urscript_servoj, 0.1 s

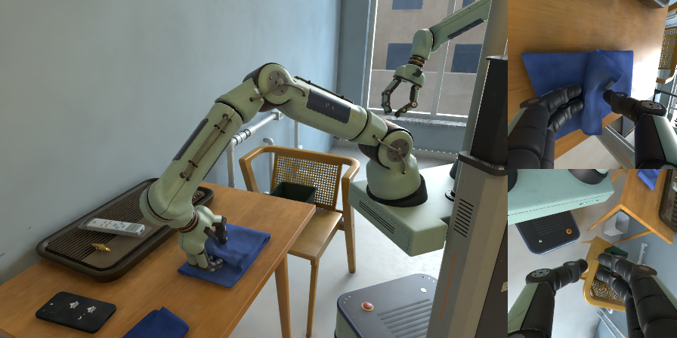R joints -37 6 -19 124 -2 64 -73, 380 -45 993, -12 49 -86, 45 80 39, 16, tips 0 -19 176, 15 19 178, -15 19 178. L joints 87 37 -29 75 1 108 -23, 22 740 796, 40 -41 -82, 58 -58 57, 36, tips 0 30 177, 15 -28 178, -15 -28 178. Torso joints 400. Camera -782 873 1384, 87 -26 -41, -30 -95 -4
servoj([-0.6384, 0.1044, -0.3352, 2.1729, -0.0264, 1.1235, -1.2818]) # right
rq_move(229) # right
set_thumb([0.000, -0.019, 0.176]) # right
set_index([0.015, 0.019, 0.178]) # right
set_middle([-0.015, 0.019, 0.178]) # right
servoj([1.5240, 0.6383, -0.4996, 1.3114, 0.0179, 1.8915, -0.4075]) # left
rq_move(195) # left
set_thumb([0.000, 0.030, 0.177]) # left
set_index([0.015, -0.028, 0.178]) # left
set_middle([-0.015, -0.028, 0.178]) # left
set_torso([0.400])

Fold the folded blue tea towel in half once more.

set_index([0.015, 0.018, 0.178]) # right
servoj([1.5397, 0.6281, -0.4951, 1.2761, -0.0197, 1.9465, -0.4214]) # left
rq_move(188) # left
set_thumb([0.000, 0.032, 0.177]) # left
set_index([0.015, -0.031, 0.178]) # left
set_middle([-0.015, -0.031, 0.178]) # left
